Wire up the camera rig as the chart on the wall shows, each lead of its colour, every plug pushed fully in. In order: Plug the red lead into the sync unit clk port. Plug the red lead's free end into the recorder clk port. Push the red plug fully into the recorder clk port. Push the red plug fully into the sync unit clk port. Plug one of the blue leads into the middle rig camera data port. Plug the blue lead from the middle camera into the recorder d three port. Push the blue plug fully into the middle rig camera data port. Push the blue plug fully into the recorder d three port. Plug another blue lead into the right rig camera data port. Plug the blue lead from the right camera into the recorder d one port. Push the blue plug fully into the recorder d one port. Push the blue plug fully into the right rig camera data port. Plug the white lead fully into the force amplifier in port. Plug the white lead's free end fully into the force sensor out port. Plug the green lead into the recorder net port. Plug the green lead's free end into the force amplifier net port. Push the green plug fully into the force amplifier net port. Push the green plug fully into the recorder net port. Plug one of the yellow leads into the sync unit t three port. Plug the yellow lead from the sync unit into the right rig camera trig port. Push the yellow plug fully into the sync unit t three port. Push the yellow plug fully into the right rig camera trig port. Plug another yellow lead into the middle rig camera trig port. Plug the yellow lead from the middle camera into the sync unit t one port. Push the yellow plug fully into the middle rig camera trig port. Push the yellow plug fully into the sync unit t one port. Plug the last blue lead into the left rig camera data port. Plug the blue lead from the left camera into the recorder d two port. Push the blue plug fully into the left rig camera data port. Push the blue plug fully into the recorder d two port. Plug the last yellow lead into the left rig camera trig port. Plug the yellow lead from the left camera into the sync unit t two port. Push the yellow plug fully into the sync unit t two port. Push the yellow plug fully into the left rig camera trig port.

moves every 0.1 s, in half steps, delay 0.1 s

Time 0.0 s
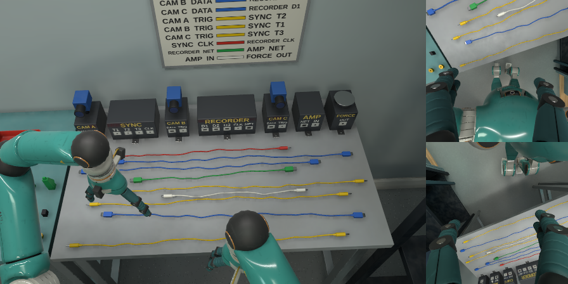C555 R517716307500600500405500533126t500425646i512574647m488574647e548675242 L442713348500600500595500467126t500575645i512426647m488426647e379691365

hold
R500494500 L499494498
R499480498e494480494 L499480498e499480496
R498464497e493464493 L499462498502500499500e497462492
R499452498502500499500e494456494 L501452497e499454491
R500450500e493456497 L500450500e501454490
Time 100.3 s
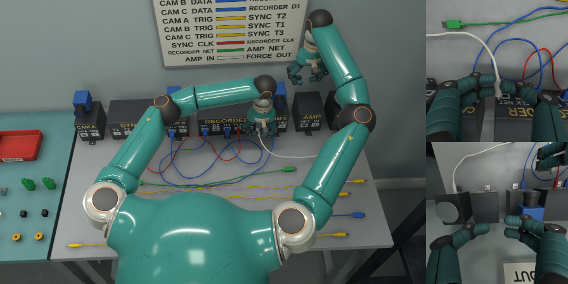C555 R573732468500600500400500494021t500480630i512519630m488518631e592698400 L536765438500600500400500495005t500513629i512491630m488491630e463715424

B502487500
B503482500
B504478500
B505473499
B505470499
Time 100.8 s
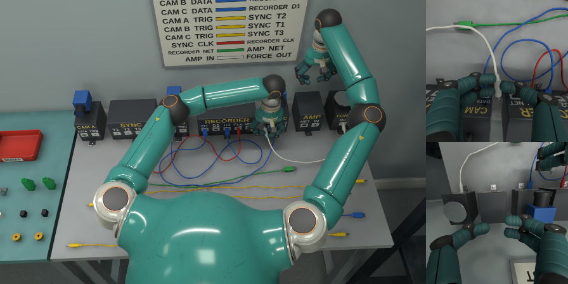C555 R581732468500600500400500494021t500480630i512519630m488518631e600698400 L544765439500600500400500495005t500513629i512491630m488491630e471715424

B505467500
B506465500
B506464499
B506464499
B506464500
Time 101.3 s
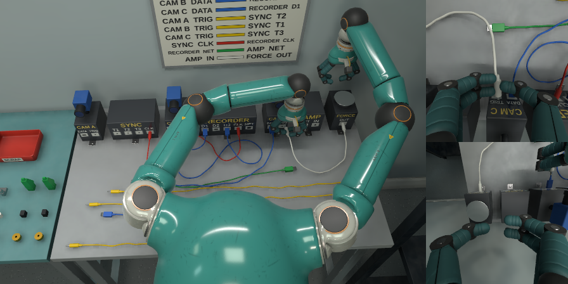C555 R600732469500600500400500494021t500480630i512519630m488518631e619698401 L563765439500600500400500495005t500513629i512491630m488491630e490715425

B506465500
B506467499
B505470499
B504474500
B504478500
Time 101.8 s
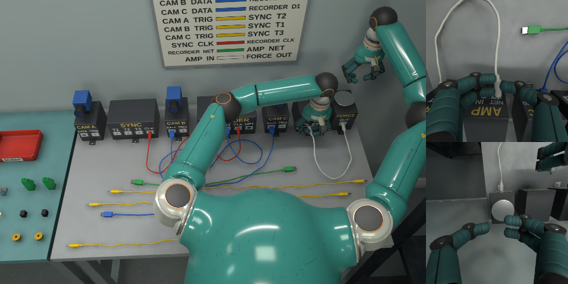C555 R619732470500600500400500495021t500480630i512519630m488518631e638698402 L582765440500600500400500495005t500513629i512491630m488491630e509715426

B503482500
B502486500
B501492500
hold
hold
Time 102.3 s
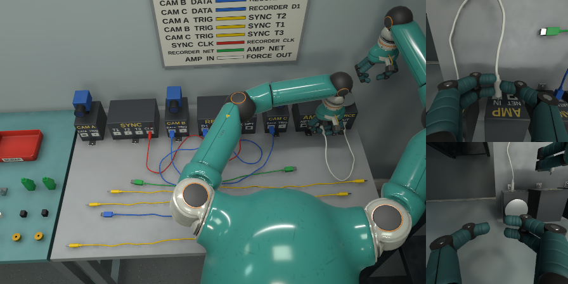C555 R629732470500600500400500495021t500480630i512519630m488518631e647698402 L591765441500600500400500495005t500513629i512491630m488491630e518715426

hold
hold
hold
hold
hold
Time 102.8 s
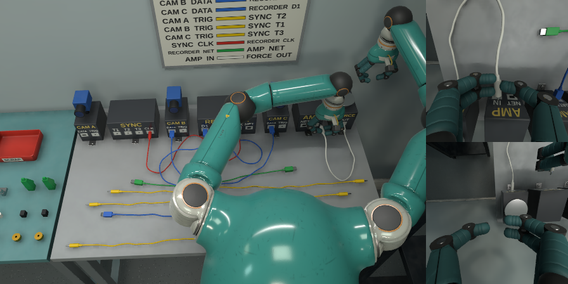C555 R628732470500600500400500495021t500480630i512519630m488518631e647698402 L591765441500600500400500495005t500513629i512491630m488491630e518715426

R498500501 L499502506497508499500
R499500503 L499510510497514499500
R498500504 L499528517497512499500
R498500504 L500546522498508501500
R498500504 L498550523
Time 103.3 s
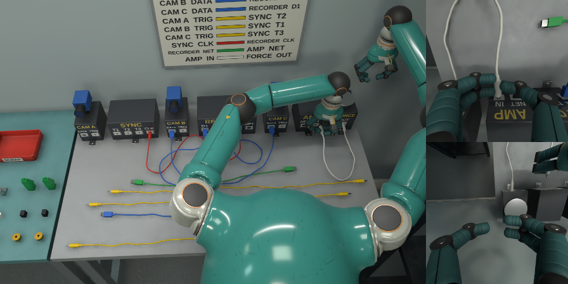C555 R628732470500600500400500495021t500480630i512519630m488518631e646698402 L590769443500600498400500503005t500513629i512491630m488491630e518717426

R498500504 L497546521
R498500504 L497534521
R497500502 L497520521
L498508511
L498504504
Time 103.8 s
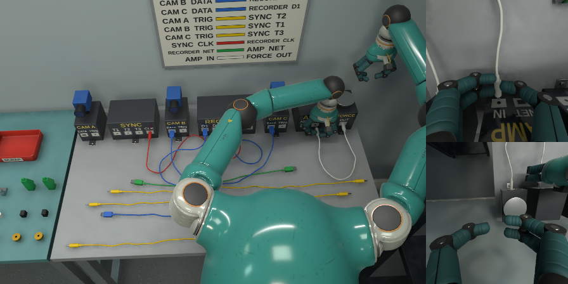C555 R627732471500600500400500495021t500480630i512519630m488518631e645698403 L590779449500600498400500504005t500513629i512491630m488491630e519723426

hold
L500500500
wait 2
L499498503
L499498506497500499500
L500500507
